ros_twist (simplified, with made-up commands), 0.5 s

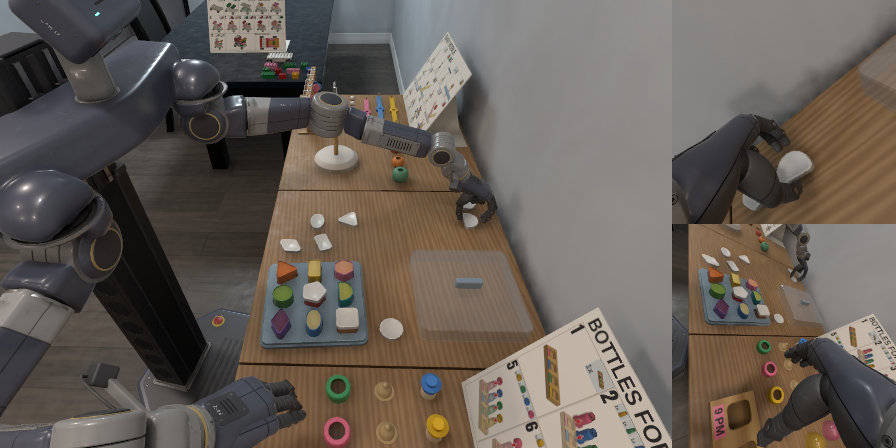R 400 -360 213, 0 0 -100, 50 86 0, 96, tips 15 -12 123, 21 106 124, 4 106 125, -13 107 122, -28 104 102. L 746 359 24, 2 0 -100, -99 -13 -2, 50, tips 15 -15 124, 24 -79 125, 6 -79 126, -10 -40 66, -21 -39 59. Camera 564 -514 759, -17 71 -68, 97 22 -2

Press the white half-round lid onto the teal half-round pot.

right_twist: {linear: {x: 0.000, y: 0.000, z: 0.000}, angular: {x: 0.00, y: 0.00, z: 0.00}}
right_gripper: {position: 0.096}
right_thumb: {thumb_x: 0.000, thumb_y: 0.000, thumb_z: 0.000}
right_index: {index_x: 0.000, index_y: 0.000, index_z: 0.000}
right_middle: {middle_x: 0.000, middle_y: 0.000, middle_z: 0.000}
right_ring: {ring_x: 0.000, ring_y: 0.000, ring_z: 0.000}
right_little: {little_x: 0.000, little_y: 0.000, little_z: 0.000}
left_twist: {linear: {x: -0.001, y: -0.001, z: -0.012}, angular: {x: 0.00, y: 0.00, z: 0.00}}
left_gripper: {position: 0.048}
left_thumb: {thumb_x: 0.000, thumb_y: -0.004, thumb_z: 0.000}
left_index: {index_x: 0.000, index_y: 0.003, index_z: 0.000}
left_middle: {middle_x: 0.000, middle_y: 0.000, middle_z: 0.000}
left_ring: {ring_x: 0.000, ring_y: 0.000, ring_z: 0.000}
left_little: {little_x: 0.000, little_y: 0.000, little_z: 0.000}
